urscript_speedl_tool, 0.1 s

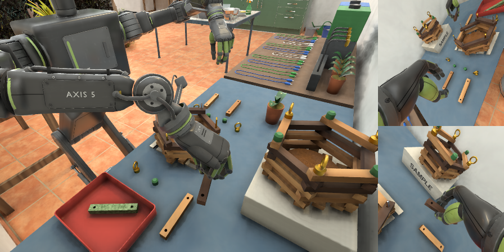R 36 362 291, 0 100 0, 96 0 -27, 14, tips 16 33 125, 24 62 125, 7 61 125, -10 41 57, -21 41 52. L 103 281 783, -2 100 0, -37 0 93, 34, tips 15 -22 124, 24 -71 125, 6 -71 125, -10 -41 66, -21 -39 59. Base. Camera 482, -2 62 78, 100 3 0

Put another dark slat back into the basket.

speedl(in_tool([0.177, -0.090, -0.086, 0.01, 0.00, 0.42]), a=5) # right
rq_move(255) # right
set_thumb([0.000, 0.000, 0.000]) # right
set_index([0.000, 0.000, 0.000]) # right
set_middle([0.000, 0.000, 0.000]) # right
set_ring([0.000, 0.000, 0.000]) # right
set_little([0.000, 0.000, 0.000]) # right
speedl(in_tool([0.000, 0.000, 0.000, 0.00, 0.00, 0.00]), a=5) # left
rq_move(164) # left
set_thumb([0.000, 0.000, 0.000]) # left
set_index([0.000, 0.000, 0.000]) # left
set_middle([0.000, 0.000, 0.000]) # left
set_ring([0.000, 0.000, 0.000]) # left
set_little([0.000, 0.000, 0.000]) # left
set_base([0.000, 0.000, 0.00])
